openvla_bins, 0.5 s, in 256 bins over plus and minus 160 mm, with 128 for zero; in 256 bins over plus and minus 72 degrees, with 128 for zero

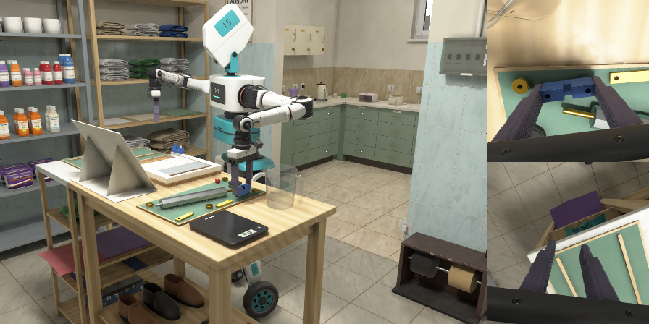R -497 -245 2374, -1 96 27, 25 26 -93, 38. L -5 106 1617, -1 96 26, -59 21 -78, 75. Base. Camera 572, 1 -96 -26

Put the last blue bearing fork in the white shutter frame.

128 128 128 128 128 128 76 76 80 148 128 104 122 130 128 128 128
